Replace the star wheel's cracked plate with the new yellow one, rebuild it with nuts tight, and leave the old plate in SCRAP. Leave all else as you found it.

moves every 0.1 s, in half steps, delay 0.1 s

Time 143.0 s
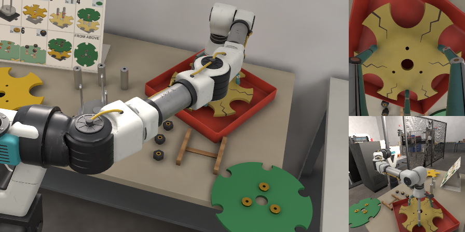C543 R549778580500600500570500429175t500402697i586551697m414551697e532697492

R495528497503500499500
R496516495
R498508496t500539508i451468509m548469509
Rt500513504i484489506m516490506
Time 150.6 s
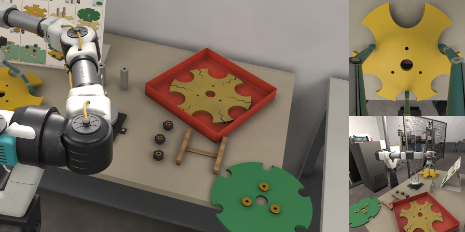C543 R366781560500600500571500429175t500397697i589551697m410552696e445698519

Rt500519505i477486507m525485508
Rt500539508i452472509m550471510
Rt500555508i433460506m569460507
hold
R502492497t500552508i434459506m568460506
R502476497
R502444497
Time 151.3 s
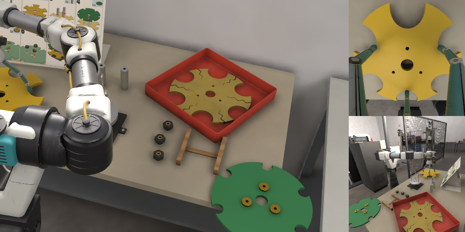C543 R366781560500600500571500429175t500401697i586551697m413551697e446698520

R505404496
R519368492
R536352487
R558350481
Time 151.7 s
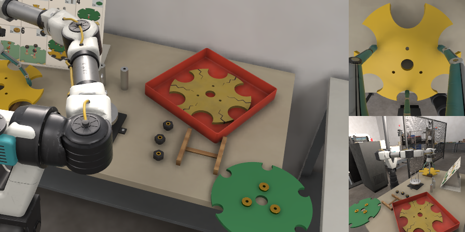C543 R367769559500600500571500430175t500402697i586551697m413551697e448692520

R581358474498500499500
R603374468
R622392464
R637414458
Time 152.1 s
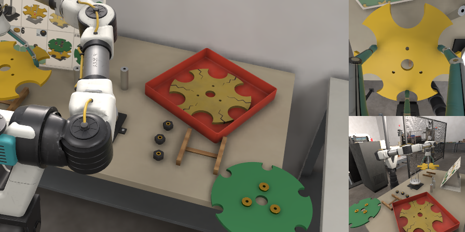C543 R378747556500600500571500429175t500402697i586551697m413551697e460679520

R647432457
R653448454e649476466
R656462454i435458506m567460506
R659474453
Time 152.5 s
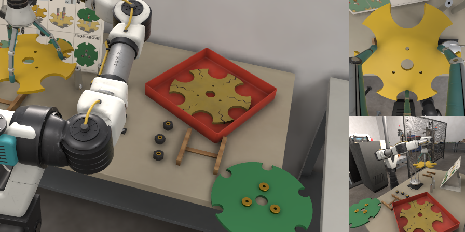C543 R401735550500600501571501430175t500402697i586551697m413551697e484673517

R659484453
R659492453
R656498454
R644506454
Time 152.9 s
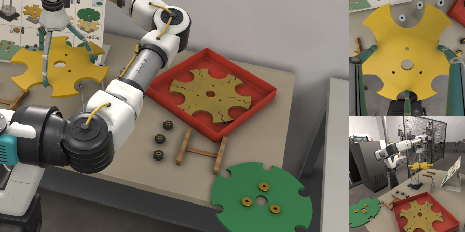C543 R427732543500600500571501430175t500401697i586551697m414551697e508673507

R627514459
R595524470
R555530482e550520460
R525528489e524512479
